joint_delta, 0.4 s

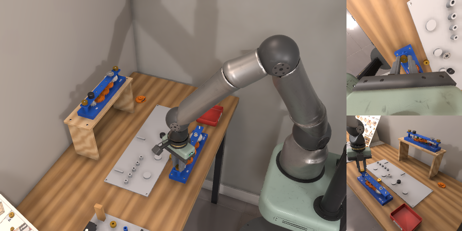R joints -47 25 -27 120 18 38 -60, 430 175 64, 0 0 -100, 93 -37 0, 19. Torso joints 494. Camera 122 903 1025, 30 -67 -67, -92 -39 -2

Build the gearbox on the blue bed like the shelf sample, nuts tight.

R405530382500593521905481
